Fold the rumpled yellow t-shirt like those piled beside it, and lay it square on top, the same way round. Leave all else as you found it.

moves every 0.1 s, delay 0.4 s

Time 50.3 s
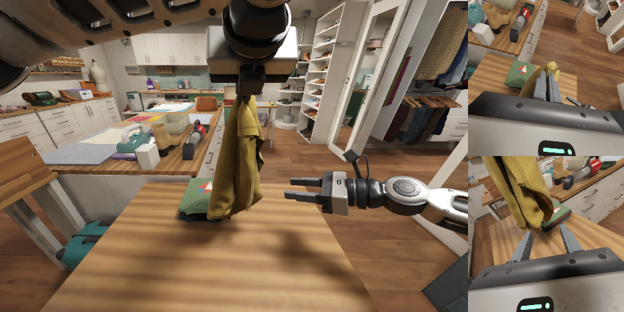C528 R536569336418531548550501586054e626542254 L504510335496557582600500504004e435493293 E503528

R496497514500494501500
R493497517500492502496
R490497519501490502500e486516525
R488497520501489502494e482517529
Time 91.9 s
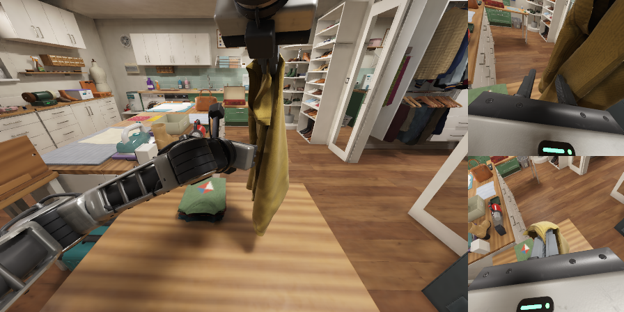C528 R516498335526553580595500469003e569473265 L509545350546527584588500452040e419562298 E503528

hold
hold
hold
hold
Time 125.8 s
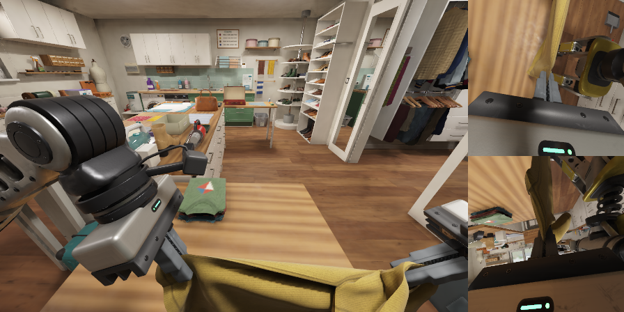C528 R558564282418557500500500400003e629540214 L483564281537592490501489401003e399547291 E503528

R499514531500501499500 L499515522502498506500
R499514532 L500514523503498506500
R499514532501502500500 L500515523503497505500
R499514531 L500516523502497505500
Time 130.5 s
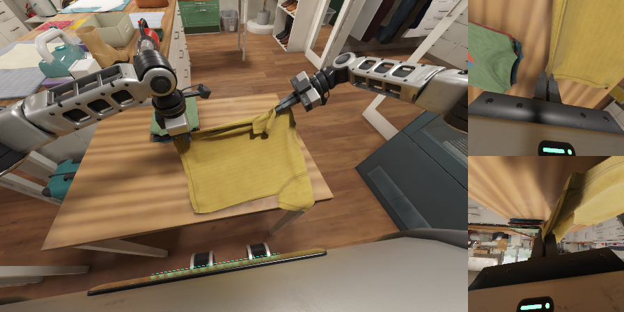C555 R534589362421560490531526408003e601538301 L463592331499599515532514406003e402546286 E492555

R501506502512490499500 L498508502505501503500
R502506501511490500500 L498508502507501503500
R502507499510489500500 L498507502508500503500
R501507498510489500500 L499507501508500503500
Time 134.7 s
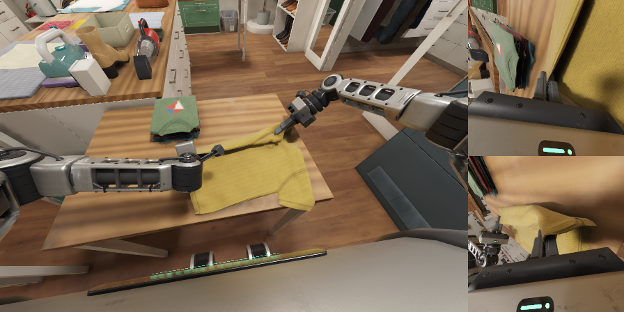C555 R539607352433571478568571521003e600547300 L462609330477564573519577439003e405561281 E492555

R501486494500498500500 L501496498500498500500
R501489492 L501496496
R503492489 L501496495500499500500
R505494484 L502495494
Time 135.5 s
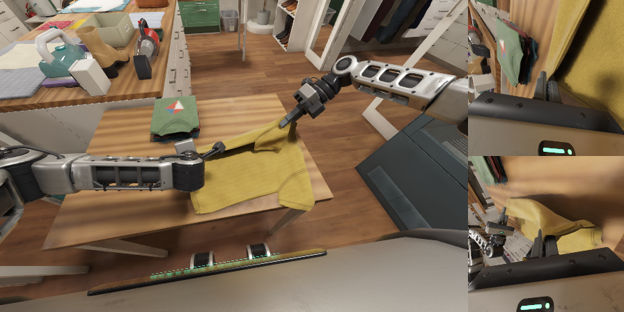C555 R539593346434571476567571524003e606540296 L463605328474565572522576439003e406561282 E492555

R504500489 L503499496
hold
hold
R500500500500499500500 L500500500
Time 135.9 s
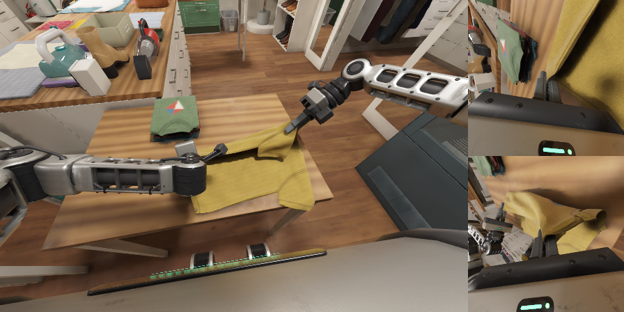C555 R542592338434571476567571524003e612539290 L464604325474565572523576439003e407561282 E492555

hold
hold
hold
hold
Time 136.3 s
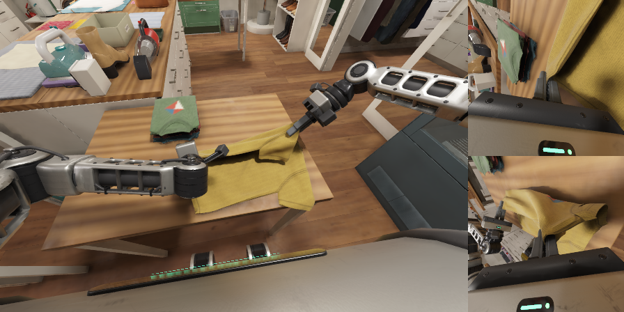C555 R543592336434571475567571524003e614538288 L465604325474565572522576439003e407562282 E492555

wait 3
R500503502 L499501500
R500506504
R500509506 L499503501
R500512508 L499504502
R498514510 L499505502
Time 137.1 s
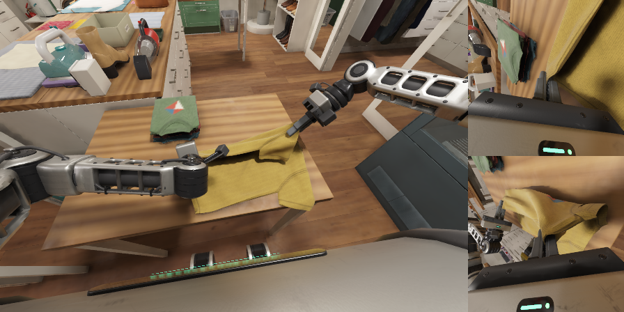C555 R543592336434571475566571525003e614538288 L465604325474565572522576439003e407562282 E492555

R498515512e490504511 L499505502
R497516513 L498506501
R497516515 L498506501
R496516515 L498505501
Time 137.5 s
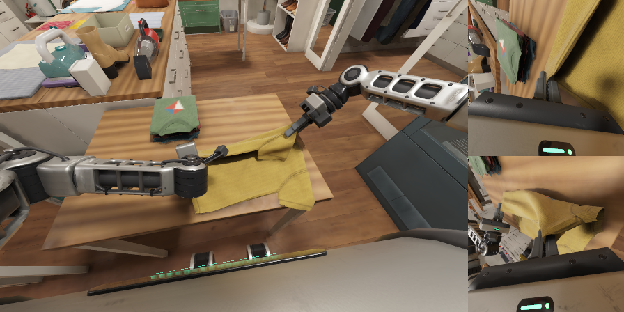C555 R543596339434571475566571524003e612540290 L464605325474565572522576439003e407562282 E492555

R495515515 L499505501
R495512514 L499505501
R496510512 L499505502
R498508509 L499503502
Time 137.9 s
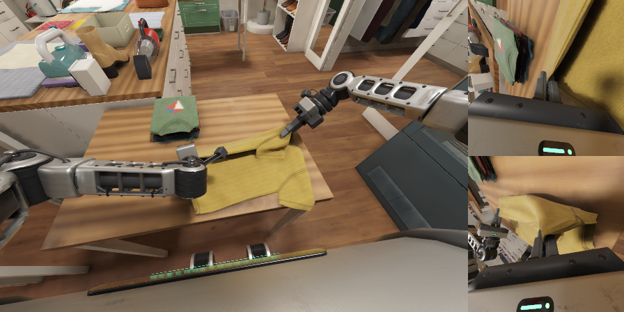C555 R541603345434571475566571525003e606543295 L464607326474565572522576439003e407562281 E492555

R498506505 L499502501
R499503502
R500501501
hold
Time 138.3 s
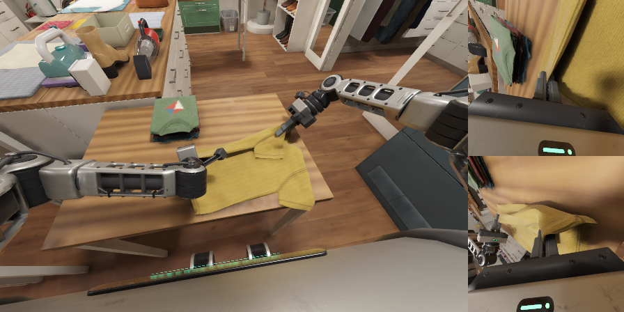C555 R539608351434571475566571525003e600546300 L463610326474565572522576439003e407563281 E492555

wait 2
R500499500500500500505 L500499500500500500515
R500498500500500500509 L500499500500500500509
R500498500 L500498500
R500498500500500500505 L500498500500500500515
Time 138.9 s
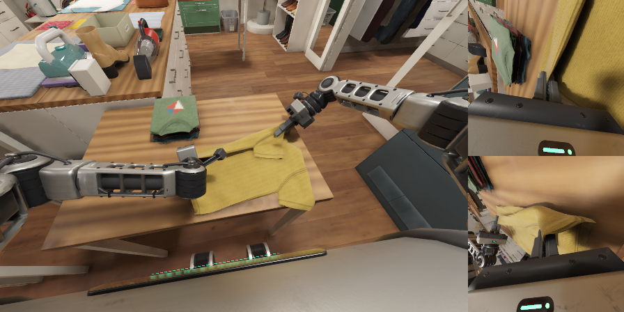C555 R539609352434571475566571525003e598547301 L463610326474565572522576439003e406563280 E492555

R500498500 L500498500
R500498500
hold
hold
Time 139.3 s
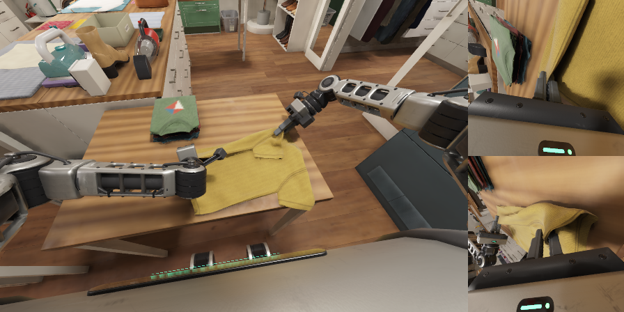C555 R539609352434571475566571525012e598547301 L463609326474565572522576439012e406563281 E492555

hold
R504499502 L502499496e502498502
R509498503 L503498491
R513496504 L505496487
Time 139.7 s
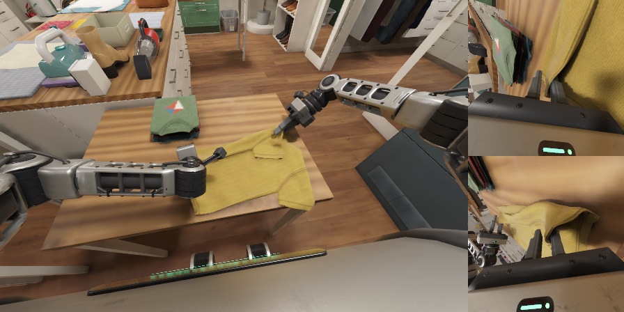C555 R539608352434571475566571525017e598547301 L463609326474565572522576439018e406563281 E492555

R516494505 L506494483
R520488508 L507490480498500499500
R521484508500500500504 L507487478495500498505
R517484505500501500500 L508487479492500498500
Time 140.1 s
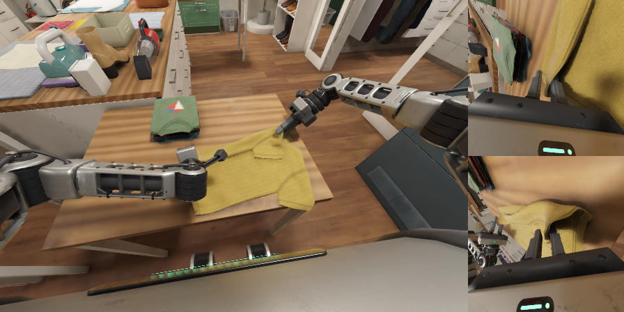C555 R541608352434571475566571525017e598547301 L464608324474565572522576439018e407563281 E492555

R512487502500503500500 L508489482490500497500
R510489498500504500500 L508490483489501496500
R509489495500504500500 L507491483489501496504e502497503
R509489492500504500500 L506491484489501497500e502492507
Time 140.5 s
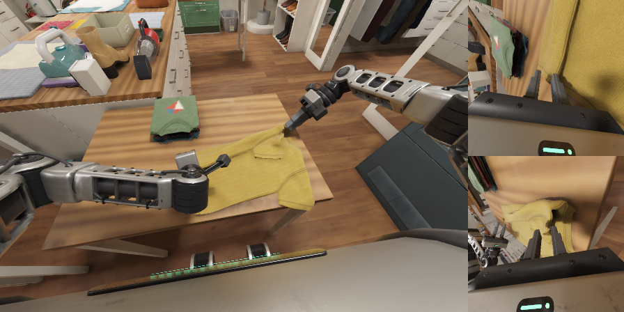C555 R550602356434571475566571524021e599545301 L467604315476569568524573435023e408564281 E492555

R509490489500504500505e518490484 L506491485489501497504e502488509
R509491484500504500500 L506491485488501496500e501485509
R509491480500505500500 L506492485488500496503e500486508
R509492477500505501500 L506493485488500496500e500486507
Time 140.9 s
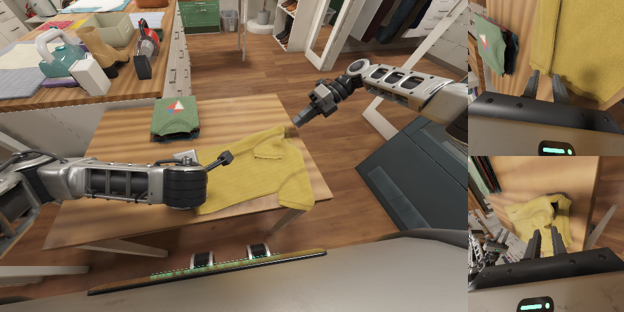C555 R554597354432571479568571521021e604542298 L470600307480580556527560424027e410564282 E492555

R509493475500504501500 L506493485489501496504e499484507
R509494471500504500500 L505494487489501496500e498483506
R510494468499504500505 L504495488488501497503e497485505
R510494464499504500500 L505495489488501496500e496486503
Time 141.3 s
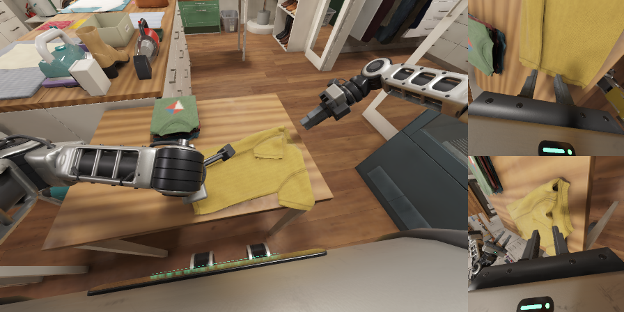C555 R558593347431571484569570516026e613538289 L473596301486590542529544415034e410558286 E492555

R509495463500504500500 L505496490489501496503e496484503
R508497463500504500500 L504497492490501497500e496487502
R508499466500503500500 L503498494491500497500e497493500
R506500473500502501500 L503499496493500497500e497496499
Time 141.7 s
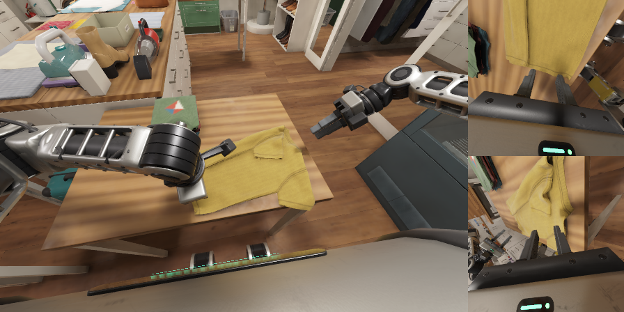C555 R562590334430571489570571511031e622534276 L475593295492596526529527408041e409551288 E492555

R504500481499501501500 L501499498495500498500
R502500490499501500500 L500500499
L500501499499500500504
hold
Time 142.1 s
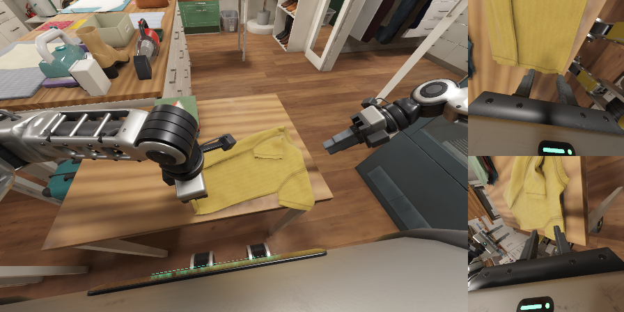C555 R566589319430571493571570508031e628529259 L477592292497599512530512405044e408546289 E492555

hold
hold
hold
R501500497501500501500 L500501499500500500497
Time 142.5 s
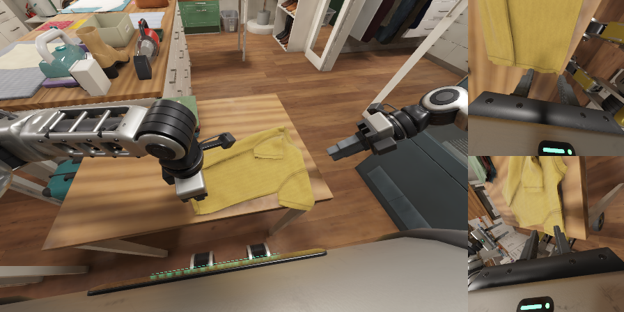C555 R567590315430571493570571506031e628527254 L477592291498600508530508405048e407546289 E492555

R502501493502501502503 L500502498500500500495
R503504488502502502500 L500504495499501500500
R504506484503503503506 L499506493
R505507481504504504500 L499508492498500499500
R505508480504504504503 L499509492498499499497
R504509480504504504500 L499510492498500499507
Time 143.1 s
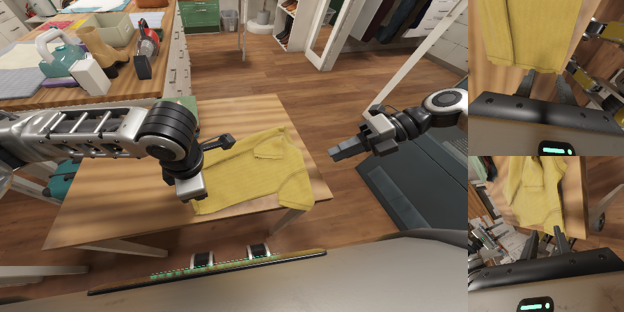C555 R567590313429570495569572507032e629526252 L477592291498600508530508405043e407547289 E492555

R504510479504504505504 L500511493498500500500
R504510479504504505500 L500512494498500500500
R505511481504504504504 L500512494498500499496
R504511482505504504500 L499512495498500499500
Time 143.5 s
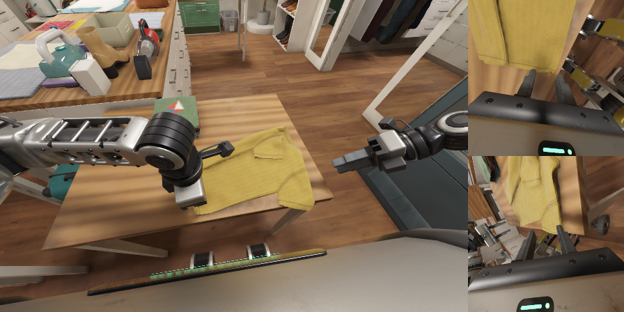C555 R569593306425566502566575507041e629523244 L477596287499600505530506405040e406549287 E492555

R503511482505504504500 L499512495498500499500
R502512482505504504500 L500513496498500500500
R500514483505504504500 L500514497499500500500
R498515483506504503500e497510485 L500515498
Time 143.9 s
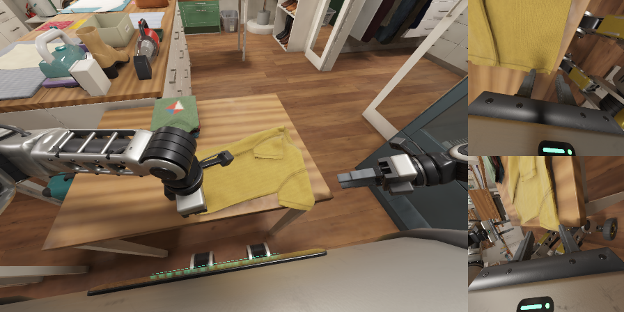C555 R571597297421560511561579508049e628520235 L477601285500600503530502404036e405552286 E492555

R496515483506504502500e496514481 L499516499
R495515486506504502500e496516480 L500515498
R495514489505503502500e496516483 L500513499e500503497
R496511492504503502500e496514487 L500510500e500502498
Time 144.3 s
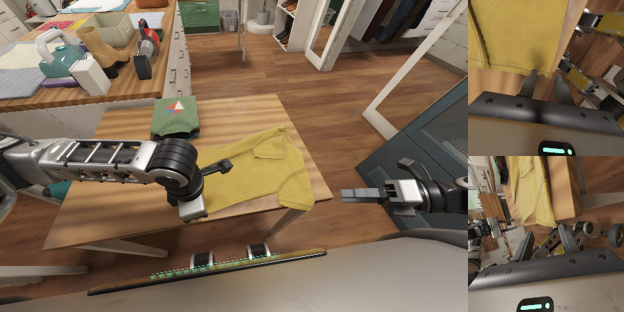C555 R572603289418554521556582510049e628521230 L477607283500600500529500404036e405555284 E492555

R496508494e496510490 L501507500e500503498
L501504500
R500501499500500500500
R500500500 L500500500
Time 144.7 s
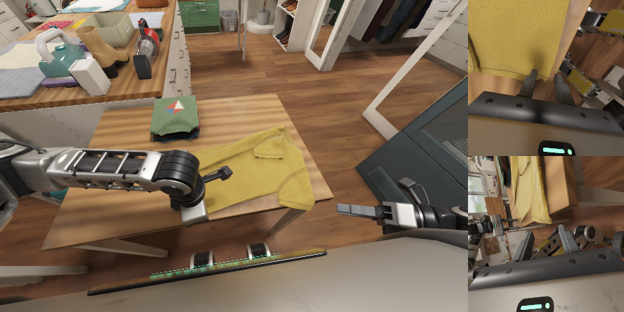C555 R570609283418549530554583515049e626527221 L477613282500600500530500404036e404558282 E492555

hold
hold
R500498501499500498500
R499496502497499496496e501493501
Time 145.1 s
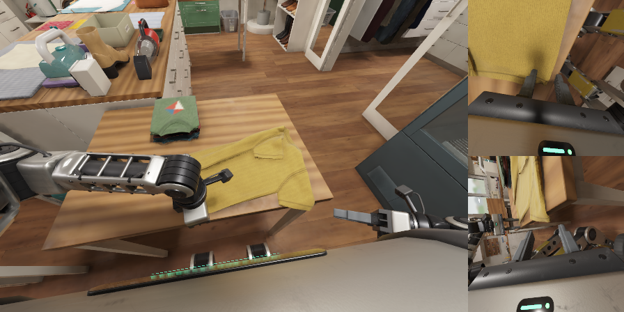C555 R569611281418547532553583515049e625530219 L477615282500600500530500404036e405559282 E492555

R498493503495498493500
R498491505494498490496
R496489505493498488500
R494489506492498487496
R494492507491498487500
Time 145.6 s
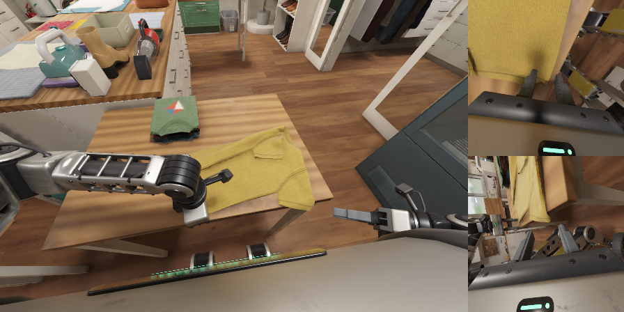C555 R569610282419550531556582514045e625528219 L477615282500600500530500404036e405559282 E492555

R494495508492498486500
R494498509493498486500
R492501510494498486500
R490503512494498485500
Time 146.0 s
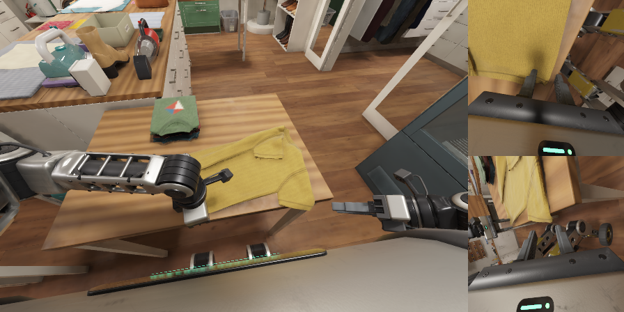C555 R567606284428566522569572508037e626518225 L477615282500600500530500404036e405559282 E492555

R489502514495499485500
R489502515495500484500
R491502515495500484500
R494502512496499484500
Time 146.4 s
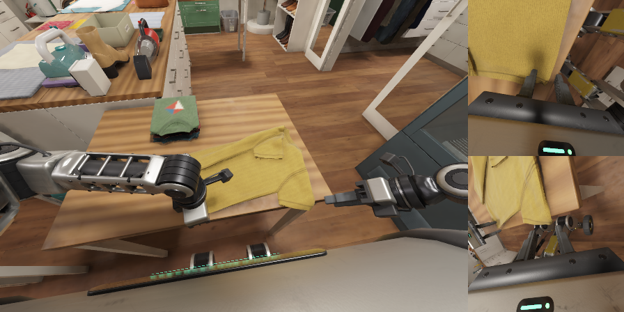C555 R564605287444582512583556504037e627511239 L477615282500600500530500404036e405559282 E492555

R496502508496499484500
R498506505497500487500 L500501500502500500500
R499511503499500490500 L500501501503501501500
R500516501500500492500 L500502500503501501500
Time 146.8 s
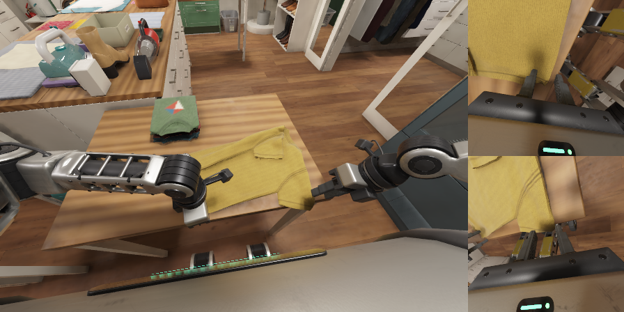C555 R559606293464593504593536502037e629521251 L477615282500600500530500404036e405559282 E492555

R500519500500500494500 L500504500503501501500
R501517500500500495500 L500504500503501501500
R501512500500500497500 L500502500
L500501500501500500500
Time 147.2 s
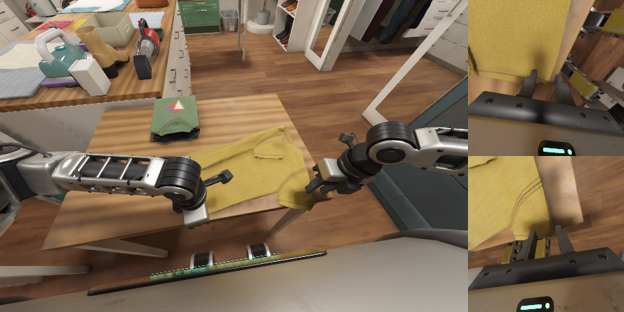C555 R558608296483599500599517502037e627533261 L477615282500600502529502404036e405559282 E492555

hold
hold
R500500500
R499500500500500500493 L500501500500500500493
